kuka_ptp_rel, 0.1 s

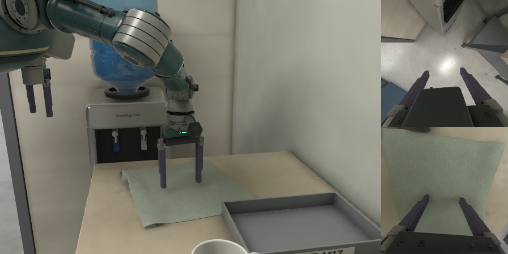R joints 8 79 -42 105 68 -61 -29, 227 -373 26, 0 0 -100, -81 58 0, 78. L joints 56 61 -78 136 66 -89 73, 226 190 115, 0 0 -100, 0 -100 0, 80. Torso joints 689. Camera -412 -857 409, 78 55 -30, 58 -81 0

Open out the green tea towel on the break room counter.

R: PTP_REL {A1 -0.16, A2 -0.86, A3 -0.27, A4 -0.85, A5 -0.65, A6 0.36, A7 -0.19}
